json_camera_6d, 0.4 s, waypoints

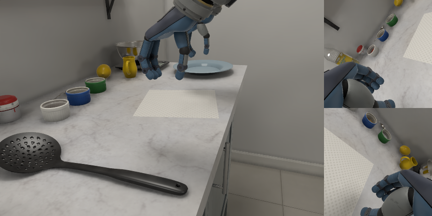R 110 -169 734, 22 93 29, -87 6 49, 31, tips 13 18 105, 18 61 106, 3 62 105, -10 62 102. L 11 -66 454, 4 93 38, 89 13 -43, 31, tips 12 -18 104, 18 -62 105, 3 -62 105, -10 -63 102. Camera 1167, -4 -92 -38
{"right": {"position": [0.110, -0.169, 0.734], "rotation": [-0.445, 0.357, -0.821, -0.868, 0.055, 0.494], "gripper": 0.031, "thumb": [0.013, 0.018, 0.105], "index": [0.018, 0.061, 0.106], "middle": [0.003, 0.062, 0.105], "ring": [-0.010, 0.062, 0.102]}, "left": {"position": [0.011, -0.066, 0.454], "rotation": [0.448, -0.356, 0.820, 0.893, 0.133, -0.430], "gripper": 0.031, "thumb": [0.012, -0.018, 0.104], "index": [0.018, -0.062, 0.105], "middle": [0.003, -0.062, 0.105], "ring": [-0.010, -0.063, 0.102]}}

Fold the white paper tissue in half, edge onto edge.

{"right": {"position": [0.065, -0.099, 0.777], "rotation": [-0.191, 0.379, -0.905, -0.979, -0.006, 0.204], "gripper": 0.032, "thumb": [0.013, 0.017, 0.105], "index": [0.018, 0.062, 0.106], "middle": [0.003, 0.062, 0.105], "ring": [-0.010, 0.062, 0.102]}, "left": {"position": [0.037, -0.031, 0.613], "rotation": [0.190, -0.383, 0.904, 0.981, 0.030, -0.194], "gripper": 0.033, "thumb": [0.012, -0.016, 0.105], "index": [0.018, -0.062, 0.105], "middle": [0.003, -0.062, 0.105], "ring": [-0.011, -0.063, 0.102]}}
